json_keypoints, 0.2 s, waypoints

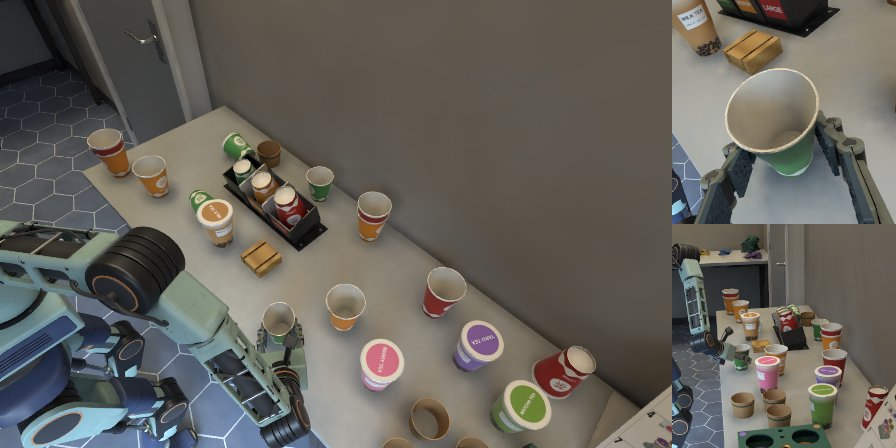R 397 -338 45, 50 67 -54, 80 -60 0, 59. Base. Camera 175 -659 915, 49 40 -78, 69 -72 6
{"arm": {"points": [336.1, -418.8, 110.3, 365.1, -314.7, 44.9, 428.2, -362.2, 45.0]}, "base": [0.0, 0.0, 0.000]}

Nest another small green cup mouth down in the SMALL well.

{"arm": {"points": [339.3, -416.1, 130.8, 367.1, -314.5, 61.3, 429.6, -361.6, 61.6]}, "base": [0.0, 0.1, 0.000]}
